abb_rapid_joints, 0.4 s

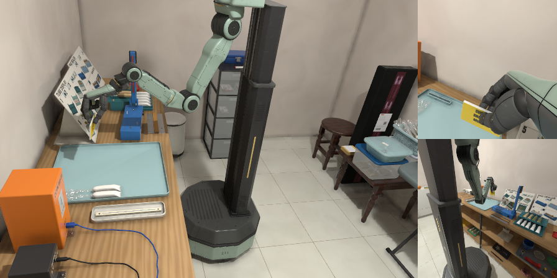R joints -23 22 106 -6 -78 27, 687 270 214, 20 28 -94, 98 -2 20, 1, tips 19 44 148, 30 65 150, 8 64 149, -14 51 67. Torso joints 664. Base. Camera 475 1508 836, -21 -84 -50, -98 18 9
MoveAbsJ [-23.3,22.3,106.3,-6.0,-77.7,27.2], vmax, fine, tool0;
g_MoveTo 1.4;
Set_thumb [19.4,44.1,148.0];
Set_index [30.2,65.1,149.9];
Set_middle [7.8,64.1,149.5];
Set_ring [-13.7,51.2,67.4];
Set_torso [663.8];
Set_base [0.0,0.0,0.0];

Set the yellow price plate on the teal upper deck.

MoveAbsJ [-15.0,9.4,123.8,-1.7,-79.7,19.5], vmax, fine, tool0;
g_MoveTo 0.0;
Set_thumb [20.3,54.3,144.5];
Set_index [29.4,59.8,147.6];
Set_middle [7.4,58.0,146.6];
Set_ring [-13.7,51.3,67.4];
Set_base [0.0,0.1,0.0];
